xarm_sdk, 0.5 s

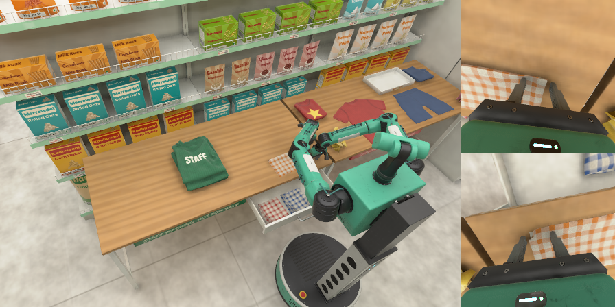R 540 -142 818, 7 5 -100, -1 100 5, 50. L 648 -145 818, -7 5 -100, 0 -100 -5, 50. Base. Camera -305 938 2359, 56 -30 -77, -42 -90 4
right.set_servo_cartesian([539.8, -142.4, 818.0, 176.9, 4.1, -179.7])
right.set_gripper_position(389)
left.set_servo_cartesian([648.1, -144.8, 817.6, -176.9, 3.8, 0.2])
left.set_gripper_position(386)
base.move(0.0, 0.0, 0.0)

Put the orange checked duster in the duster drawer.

right.set_servo_cartesian([541.7, -141.6, 815.0, 176.9, 4.1, -179.7])
left.set_servo_cartesian([650.9, -142.7, 814.4, -177.1, 4.1, 0.5])
base.move(0.2, -0.1, 0.0)
